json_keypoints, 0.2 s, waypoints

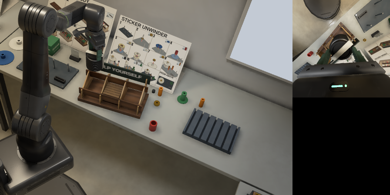R 480 203 306, 1 0 -100, 10 100 0, 70. Base. Camera -208 -877 1507, 46 46 -76, 79 -60 11
{"arm": {"points": [479.4, 203.7, 426.5, 475.7, 158.6, 306.6, 484.4, 248.4, 306.4]}, "base": [0.0, 0.0, 0.000]}

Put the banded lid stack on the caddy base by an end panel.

{"arm": {"points": [479.5, 201.7, 408.5, 476.3, 161.5, 288.6, 484.0, 241.4, 288.5]}, "base": [-0.1, 0.1, 0.000]}
